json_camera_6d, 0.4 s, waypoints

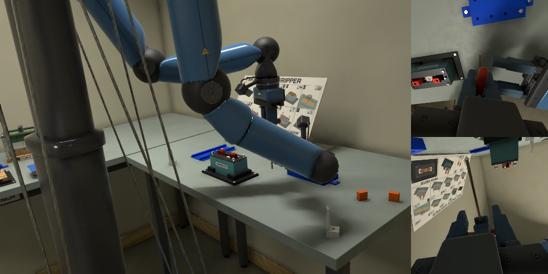R 197 21 997, -28 -20 94, -95 17 -25, 42. L 187 -22 1016, 10 96 27, 29 23 -93, 16. Base. Camera 1238, -10 -96 -27
{"right": {"position": [0.197, 0.021, 0.997], "rotation": [0.107, 0.965, 0.239, -0.953, 0.169, -0.252], "gripper": 0.042}, "left": {"position": [0.187, -0.022, 1.016], "rotation": [0.951, -0.174, 0.254, 0.289, 0.227, -0.930], "gripper": 0.016}, "base": [0.000, 0.000, 0.000]}

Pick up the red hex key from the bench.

{"right": {"position": [0.185, 0.030, 0.984], "rotation": [0.103, 0.958, 0.269, -0.894, 0.208, -0.397], "gripper": 0.067}, "left": {"position": [0.182, -0.042, 1.014], "rotation": [0.848, -0.227, 0.478, 0.519, 0.178, -0.836], "gripper": 0.009}, "base": [0.000, 0.000, 0.001]}
